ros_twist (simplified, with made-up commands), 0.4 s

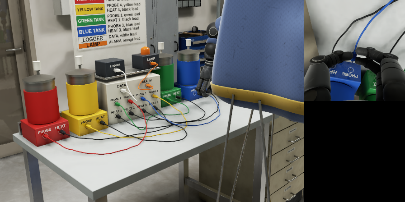R 705 -723 47, 18 -7 -98, 3 100 -7, 5, tips 0 -15 159, 15 12 159, -15 13 161. Base. Camera -270 896 575, 62 -73 -28, -77 -64 -3

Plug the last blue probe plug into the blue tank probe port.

twist: {linear: {x: 0.054, y: -0.008, z: -0.020}, angular: {x: 0.00, y: 0.00, z: 0.03}}
gripper: {position: 0.000}
thumb: {thumb_x: 0.000, thumb_y: 0.000, thumb_z: 0.000}
index: {index_x: 0.000, index_y: 0.000, index_z: 0.000}
middle: {middle_x: 0.000, middle_y: 0.000, middle_z: 0.000}
cmd_vel: {linear: {x: 0.000, y: 0.000}, angular: {z: 0.000}}
